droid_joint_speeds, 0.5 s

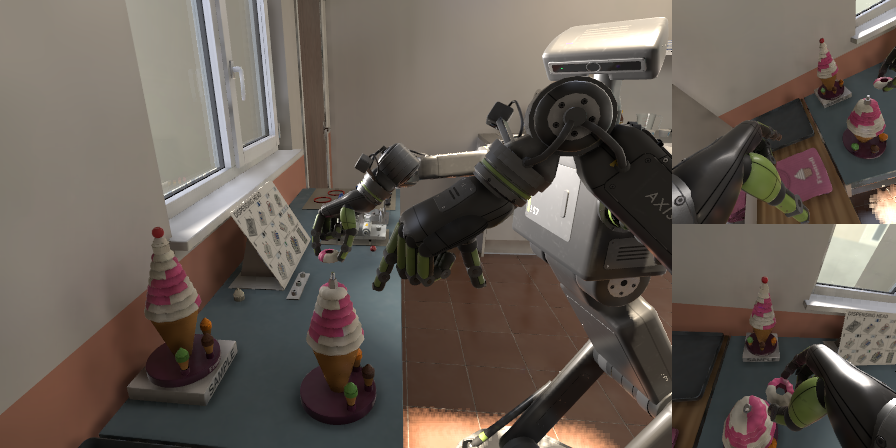R joints 85 11 -73 92 41 -99 116, 571 27 314, 26 35 -90, 79 -62 -1, 26, tips 15 18 124, 15 73 125, 6 45 64, -10 43 56, -22 42 51. L joints 75 66 -33 101 83 -95 27, 472 353 417, -1 -18 -98, -100 8 0, 72, tips 15 12 123, 15 -106 124, 7 -43 74, -10 -40 66, -22 -40 59. Torso joints 450. Base. Camera 608 759 648, -7 -93 -35, -100 9 -4

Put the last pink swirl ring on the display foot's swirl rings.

[0.13, -0.08, -0.09, -0.02, 0.12, -0.03, 0.14, 0.89, 0.000, -0.012, 0.002, -0.001, 0.013, 0.004, 0.000, 0.000, 0.000, 0.000, 0.000, 0.000, 0.000, 0.000, 0.000, 0.00, 0.00, 0.00, 0.00, 0.00, 0.00, 0.00, 0.26, 0.000, 0.000, 0.000, 0.000, 0.000, 0.000, 0.000, 0.000, 0.000, 0.000, 0.000, 0.000, 0.000, 0.000, 0.000, 0.001, 0.000, 0.000, 0.000]
